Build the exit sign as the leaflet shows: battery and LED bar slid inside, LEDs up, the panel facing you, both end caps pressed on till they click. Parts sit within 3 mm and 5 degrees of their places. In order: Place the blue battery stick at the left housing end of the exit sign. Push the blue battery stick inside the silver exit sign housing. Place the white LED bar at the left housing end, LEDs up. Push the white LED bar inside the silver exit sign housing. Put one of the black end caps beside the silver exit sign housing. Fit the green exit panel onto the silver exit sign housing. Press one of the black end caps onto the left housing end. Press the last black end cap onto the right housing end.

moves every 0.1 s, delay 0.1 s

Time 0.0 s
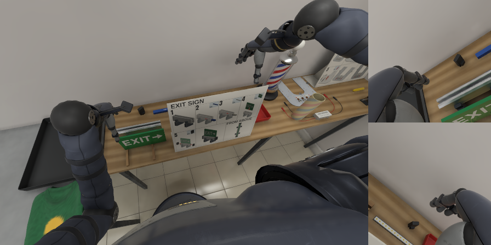C558 R556584358500600500467500595096t515488623i521606624m504606625r487607622l472604602e627544285 L437611316500600500533500406096t515512623i521394624m504394625r487393622l472396602e438627247 E481557

hold
B502500494
B507500480
B512500462
R502501502 B516499448
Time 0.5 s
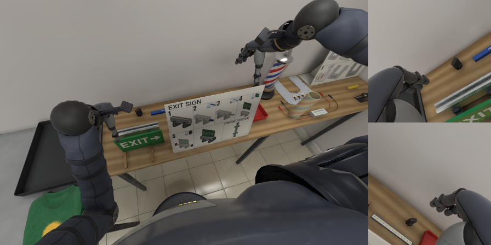C558 R557584358500600500467500595096t515488623i521606624m504606625r487607622l472604602e627544287 L437611316500600500533500406096t515512623i521394624m504394625r487393622l472396602e438627246 E481557

L502500502 B519499441
R502501500 B519499442
R500500499 B517499450
B512500464
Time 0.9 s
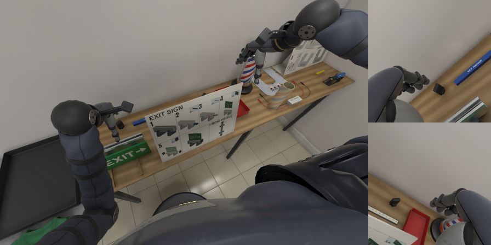C558 R557584358500600500467500595096t515488623i521606624m504606625r487607622l472604602e626546286 L437611316500600500533500406096t515512623i521394624m504394625r487393622l472396602e438627245 E481557

B506500482
hold
R498499499 L498500498
hold
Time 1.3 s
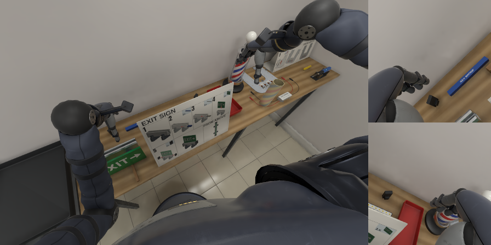C558 R557584358500600500467500594096t515488623i521606624m504606625r487607622l472604602e627546285 L437611316500600500533500406096t515512623i521394624m504394625r487393622l472396602e438627247 E481557

hold
hold
hold
hold
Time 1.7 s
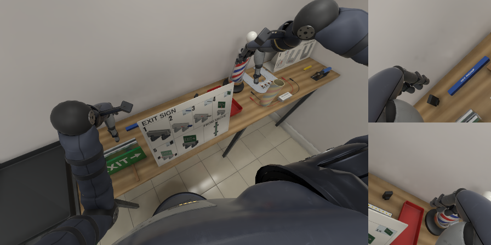C558 R556584358500600500467500595096t515488623i521606624m504606625r487607622l472604602e627543285 L437611316500600500533500406096t515512623i521394624m504394625r487393622l472396602e438627247 E481557

R500499499 L500499499
hold
L500500500
E511499
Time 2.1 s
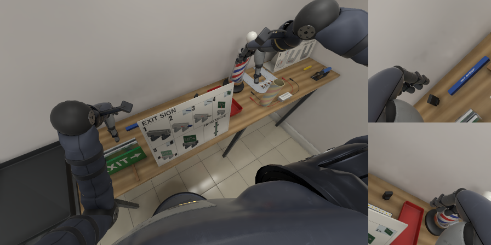C558 R557584358500600500467500595096t515488623i521606624m504606625r487607622l472604602e627544285 L437611316500600500533500406096t515512623i521394624m504394625r487393622l472396602e438627247 E481557

E536497
E569493
E600490
E622488
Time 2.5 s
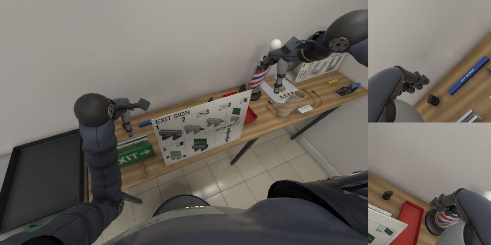C557 R573584350500600500480500598096t515488623i521606624m504606625r487607622l472604602e633544267 L449611323500600500520500402096t515512623i521394624m504394625r487393622l472396602e441627255 E489556

E630488
E624489
E604490
E571493
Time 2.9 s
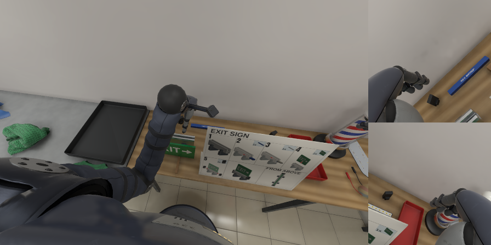C554 R628585286500600500539500592096t515488623i521606624m504606625r487607622l472604602e631546184 L511612335500600500461500408096t515512623i521394624m504394625r487393622l472396602e465628283 E523553

hold
hold
hold
hold
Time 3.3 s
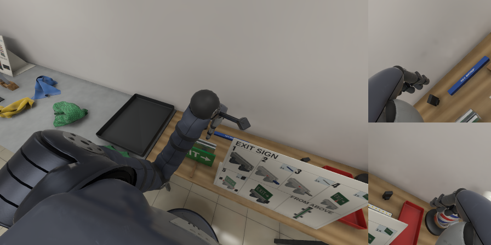C553 R636586261500600500555500583096t515488623i521606624m504606625r487607622l472604602e620546161 L530613331500600500445500417096t515512623i521394624m504394625r487393622l472396602e476629289 E534552

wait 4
Li501500500r500508501l500501501
Li502500500m501500500r500538496l502520507
Li502500500m502500500r502563471l505552498
Lr502553450l507562471
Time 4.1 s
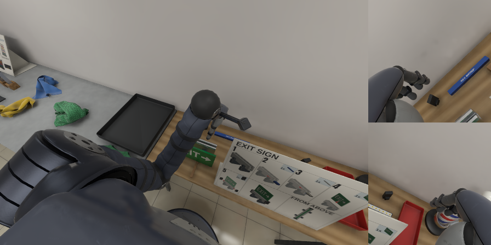C553 R636586261500600500556500583096t515488623i521606624m504606625r487607622l472604602e620546160 L530613331500600500444500417096t515512623i522395624m505394625r487420621l473409608e476629289 E534552

Lr502526452l505541452
Ll502513464
Lr501500492l500500483
Lr501499497
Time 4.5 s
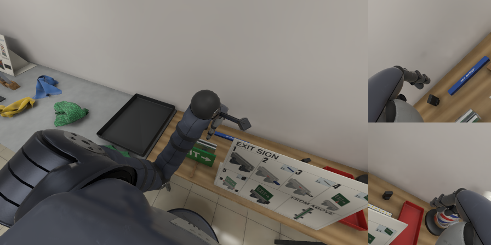C553 R636586261500600500556500583096t515488623i521606624m504606625r487607622l472604602e620546160 L530613331500600500444500417096t515512623i523394624m506394625r490460568l478462564e476629289 E534552

L501502503t500499500i501501500m500501500r500500498l500499497e497500504
L503505509500499499500r500500499l501499499e491499510
L508511515499498499500t500495501i500504501m500505500l501499499e486498515
L513518521498498498500t500495501i500505501m500504500e484496518
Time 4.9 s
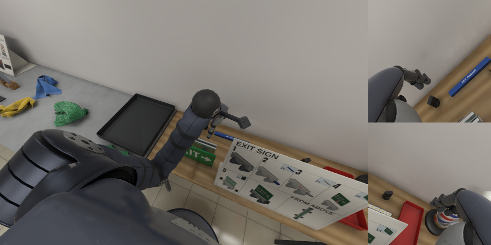C553 R636586261500600500556500583096t515488623i521606624m504606625r487607622l472604602e620546160 L531614332500600500445500417096t515512623i524396624m506394625r490460566l478461560e474629291 E534552

L518524526498497497500t500487504i499511502m500508501r500500498l500500498e481495521
L522529528499496497500t500494500i500506500m500505500r499500500l500501500e480493524
L524532526499496496500t500496500i500504500m500510500e481491524
L524534521498496496500t500500499i500502499m500504499r500500501l500500501e489493516
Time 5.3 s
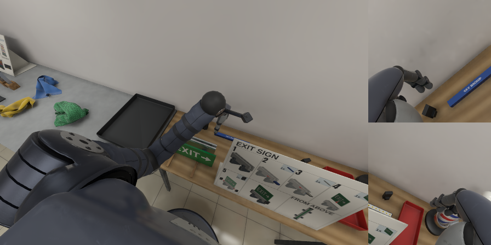C553 R636586261500600500556500583096t515488623i521606624m504606625r487607622l472604602e620546160 L540626344504600497449500414081t515501625i523405626m506403626r490460565l479461559e467626300 E534552

L526534517498496496500t500492500i500504500m500510500e498495510
L530535514499496496500t500496500i500504500m500505500e504495509
L532537511499496496500t500489500i500511500m500511500e508495507
L532537508499496495500t500492500m500505500e509493509
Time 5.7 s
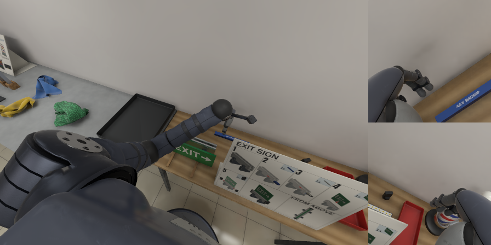C553 R636586261500600500556500583096t515488623i521606624m504606625r487607622l472604602e620546160 L553641352509599495455499411070t515496625i523410626m506412625r490460566l479461560e465623307 E534552

L530535506499497496500t500490500i500511500m500505500e509490513
L526530505499497497500t500498500i500505500m500505500e511490511
L520523503499497497500t500498500i500505500e512495503
L514516501t500498500m501505500
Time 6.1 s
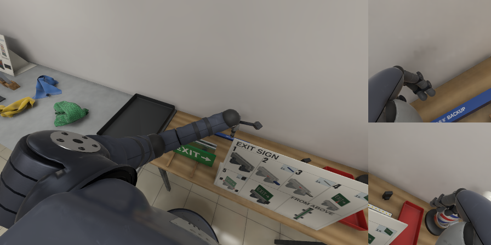C553 R636586261500600500556500583096t515488623i521606624m504606625r487607622l472604602e620546160 L565656354514599493459499409051t515487625i523421625m506420625r490460566l479461560e470619311 E534552

L508509501500499498500t500497500
L503503500t500499500i500501500m500501500
Lt500491499i500505499m500504499r500499498l500500498
L500500500t500498500i501500500m499500500r500499500l500500499
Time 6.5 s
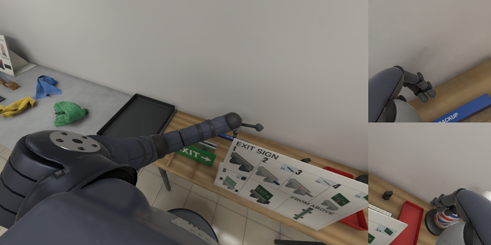C553 R636586261500600500556500583096t515488623i521606624m504606625r487607622l472604602e620546160 L568659355516598493461500408046t515485625i523424625m506423625r490460566l479461560e473619311 E534552

Li500499500
L501503500t500501500i500499500m500500501r500500501
L501509499
L502516497t500497499m500501499
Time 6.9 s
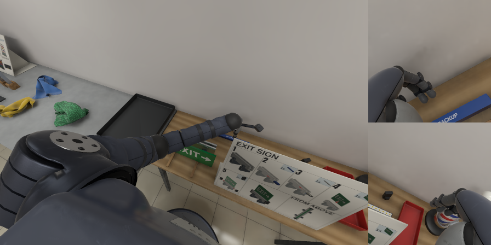C553 R636586261500600500556500583096t515488623i521606624m504606625r487607622l472604602e620546160 L568660355516598493461500408042t515482625i524425625m506424626r490459566l478461559e474619310 E534552

L503521497t500489498i500505499m500505498r500500498l501500499
L503522497t500498500i500500501m500502500r500501500l501500501
L503520497t500492499i500503500m500505500r500500499l500500499
L503517497t500504501i500500501m500499501r500500501l500500501
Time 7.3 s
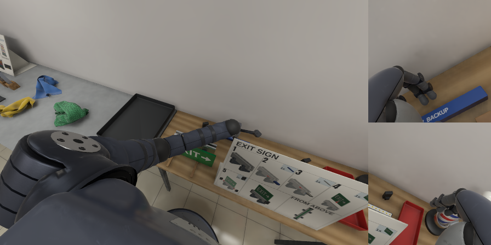C553 R636586261500600500556500583096t515488623i521606624m504606625r487607622l472604602e620546160 L570669354516598493460500408034t515476624i524427625m506428625r490460565l479461559e475620308 E534552

L502512498501501500500
L501507500i500499500
hold
L499501500
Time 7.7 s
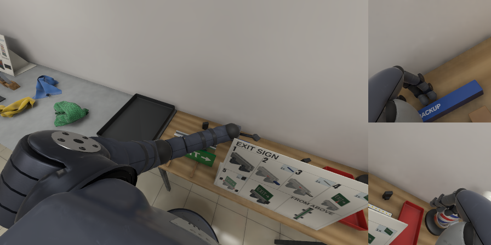C553 R636586261500600500556500583096t515488623i521606624m504606625r487607622l472604602e620546160 L571674353516599494460501409036t515479624i524427625m506428625r490460566l479461560e476621306 E534552

Lt500496500i500504500m500503500
Lt500495500m500504500
Lt500495500i500505500m500505500
Lt500496500i500505500m500504500
Lt500496500i500505500m500504500
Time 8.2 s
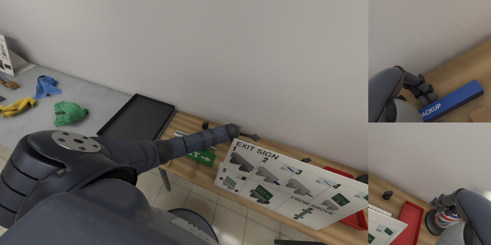C553 R636586261500600500556500583096t515488623i521606624m504606625r487607622l472604602e620546160 L570674353516599494460501408028t515474624i524431625m506431625r490460566l479461560e476621306 E534552

Lt500496500i500505500m500504500
Lt500496500i500505500m500504500
Lt500496500i500505500m500504501
Lt500496500i500501500m500504501
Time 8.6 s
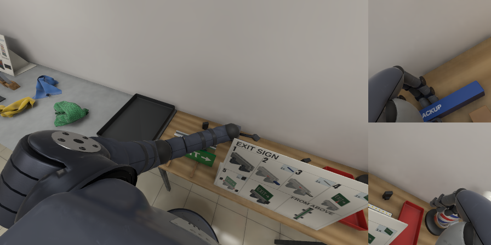C553 R636586261500600500556500583096t515488623i521606624m504606625r487607622l472604602e620546160 L570674353516599494460501408019t515470624i524437626m506435625r490460566l479461560e476621306 E534552

Lt500501500m500504501
Lt500498499i500502499m500501499
Lt501487496i499509497m500505497r500500499l500500499
Lt502475491i498513496m499510495r500500497l501500497
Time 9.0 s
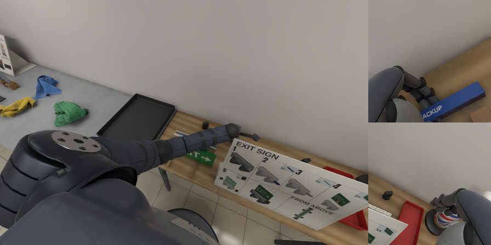C553 R636586261500600500556500583096t515488623i521606624m504606625r487607622l472604602e620546160 L570674353516599494460501408017t515470625i524438625m506438625r490460566l479461560e476621306 E534552

Lt503468486i497517494m499514494
Lt503469487r500500497l501499497
L500499500r500500497l501500497
L500493501l500500498
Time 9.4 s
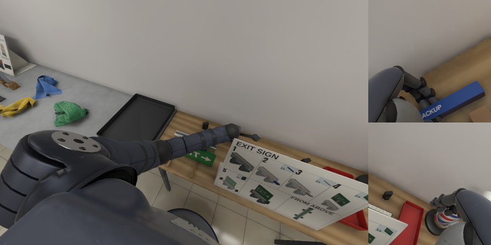C553 R636586261500600500556500583096t515488623i521606624m504606625r487607622l472604602e620546160 L570674353516599494460501408014t515468624i524439625m506439624r490460562l479461556e476621306 E534552

L498486502r500500497l500500498
L492480504
L485479504t504470487r500499497l500499498
L481478505e482498510
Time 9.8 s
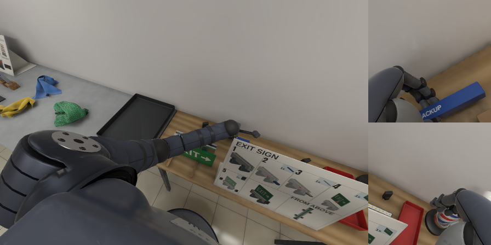C553 R636586261500600500556500583096t515488623i521606624m504606625r487607622l472604602e620546160 L568668354516598494460501408014t515468624i524439625m506439625r490460559l479460554e474621307 E534552

L480477505500500501500e481497511
L479476505r499499498l500499499
L478476503
L476475504
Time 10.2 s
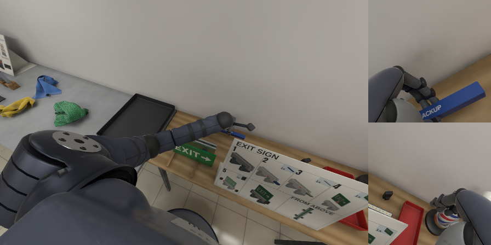C553 R636586261500600500556500583096t515488623i521606624m504606625r487607622l472604602e620546160 L559657356515599494460501408014t515467624i524439625m506438625r490459557l478459552e465620311 E534552

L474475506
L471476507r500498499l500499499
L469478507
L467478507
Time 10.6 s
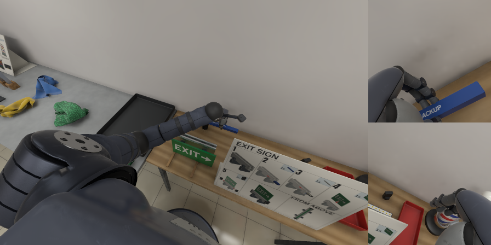C553 R636586261500600500556500583096t515488623i521606624m504606625r487607622l472604602e620546160 L546647359515599494460501408014t515467624i524439625m506438625r490457556l478458551e455618314 E534552

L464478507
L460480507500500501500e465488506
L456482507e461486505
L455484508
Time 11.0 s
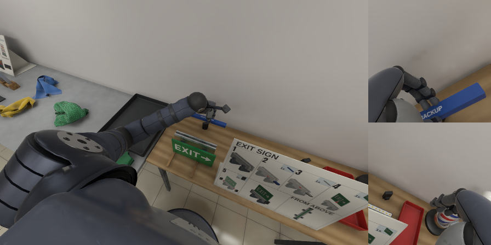C553 R636586261500600500556500583096t515488623i521606624m504606625r487607622l472604602e620546160 L532639361515599494460501408014t515467624i524439625m506438625r490457556l478458551e441615317 E534552

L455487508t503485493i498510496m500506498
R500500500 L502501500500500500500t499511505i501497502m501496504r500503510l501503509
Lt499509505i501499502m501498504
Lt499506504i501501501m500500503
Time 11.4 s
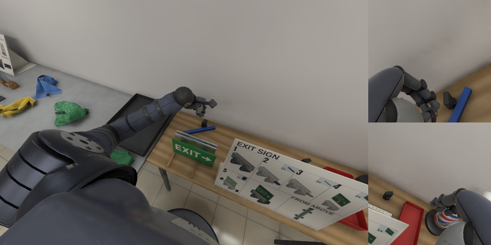C553 R636585261500600500556500583096t515488623i521606624m504606625r487607622l472604602e621546160 L523635363515599494460501409000t516456621i523445625m506446624r490459561l479460555e431611317 E534552

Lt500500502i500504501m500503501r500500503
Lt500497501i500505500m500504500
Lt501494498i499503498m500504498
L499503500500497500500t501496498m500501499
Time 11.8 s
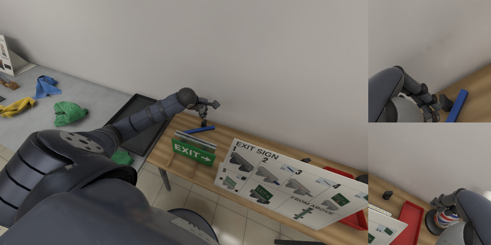C553 R636586261500600500556500583096t515488623i521606624m504606625r487607622l472604602e620546160 L522635363515599494460501408000t515459625i524448626m506448626r490460566l479461560e433612317 E534552

L499508501500493500500t500498499i500499500
L498516503500488500500t500509500i501491501m500491500
L495523504500483500500t500506501i501495501m500495501
L494529506500479500500t500511500i500490500m500490500
